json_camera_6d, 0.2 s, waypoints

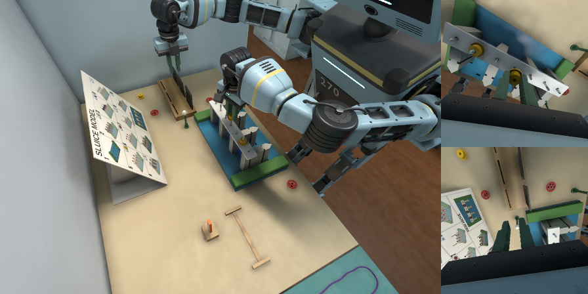R -177 -304 888, -2 62 79, 90 -33 28, 18. L 40 -116 821, -2 61 79, -66 -61 45, 20. Base. Camera 757, 1 -61 -79
{"right": {"position": [-0.177, -0.304, 0.888], "rotation": [-0.436, -0.714, 0.548, 0.899, -0.331, 0.285], "gripper": 0.018}, "left": {"position": [0.040, -0.116, 0.821], "rotation": [-0.753, 0.513, -0.411, -0.657, -0.605, 0.449], "gripper": 0.020}, "base": [0.000, 0.000, 0.000]}

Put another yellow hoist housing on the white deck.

{"right": {"position": [-0.177, -0.304, 0.888], "rotation": [-0.436, -0.714, 0.548, 0.900, -0.331, 0.285], "gripper": 0.018}, "left": {"position": [0.040, -0.113, 0.825], "rotation": [-0.753, 0.514, -0.411, -0.658, -0.605, 0.449], "gripper": 0.000}, "base": [0.000, 0.000, 0.000]}
